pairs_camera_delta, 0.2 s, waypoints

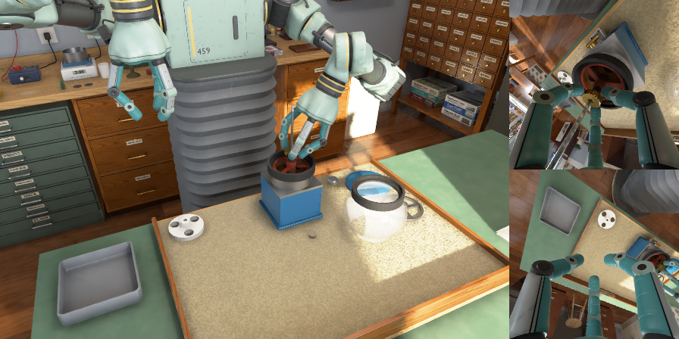R -177 -105 640, 3 84 55, 92 -23 31, 36, tips 0 -26 147, 22 13 147, -22 13 147. L 90 -44 844, -42 81 40, 87 25 42, 32, tips 0 22 145, 24 -12 146, -22 -10 146. Base. Camera 1393, -3 -84 -55

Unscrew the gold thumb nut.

R: position x=+0 y=+0 z=+0 grip=+1 index index_x=+0 index_y=+0 index_z=+0 middle middle_x=+0 middle_y=+0 middle_z=+0 | L: position x=+0 y=+1 z=-3 rotation rx=+0.6 ry=+24.1 rz=+16.2 grip=+2 thumb thumb_x=+0 thumb_y=+2 thumb_z=+0 index index_x=+0 index_y=+1 index_z=+0 middle middle_x=-2 middle_y=-2 middle_z=+0 | base forward=+0 left=+0 turn_left=+0.0
